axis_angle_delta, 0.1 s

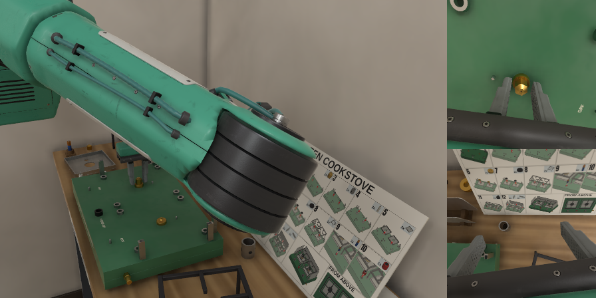R 480 -253 276, 54 7 -84, 13 -99 0, 110. L 364 198 85, -1 0 -100, -100 2 1, 29. Base. Camera 32 -901 717, 45 79 -42, 87 -48 3

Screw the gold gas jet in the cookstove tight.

left position: 0.0 0.0 0.0; rotation: 0.00 0.00 1.00 12.0
base: 0.0 0.0 0.0
